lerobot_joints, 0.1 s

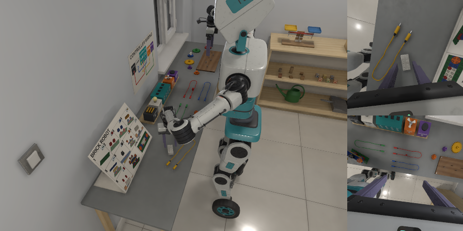R joints 92 97 -64 128 -72 112 -146, 270 -410 1096, 0 0 -100, 0 -100 0, 128. L joints 74 54 -106 112 69 -68 -4, 376 245 790, 0 0 -100, 93 37 0, 51. Torso joints 405. Base. Camera 66 1166 1897, 22 -71 -67, -96 -27 -3
{"right_j1.pos": 91.9, "right_j2.pos": 96.7, "right_j3.pos": -64.0, "right_j4.pos": 127.8, "right_j5.pos": -72.1, "right_j6.pos": 111.7, "right_j7.pos": -145.5, "right_grip.pos": 100, "left_j1.pos": 74.2, "left_j2.pos": 54.2, "left_j3.pos": -106.1, "left_j4.pos": 112.3, "left_j5.pos": 69.1, "left_j6.pos": -67.7, "left_j7.pos": -4.4, "left_grip.pos": 40, "t1.pos": 404.5, "forward.pos": 0.0, "left.pos": 0.0, "turn_left.pos": 0.0}

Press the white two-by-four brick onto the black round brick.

{"right_j1.pos": 91.9, "right_j2.pos": 96.7, "right_j3.pos": -64.0, "right_j4.pos": 127.8, "right_j5.pos": -72.2, "right_j6.pos": 111.7, "right_j7.pos": -145.5, "right_grip.pos": 100, "left_j1.pos": 73.0, "left_j2.pos": 53.3, "left_j3.pos": -106.3, "left_j4.pos": 110.9, "left_j5.pos": 68.2, "left_j6.pos": -66.7, "left_j7.pos": -4.5, "left_grip.pos": 40, "t1.pos": 404.5, "forward.pos": 0.1, "left.pos": -0.1, "turn_left.pos": 0.0}
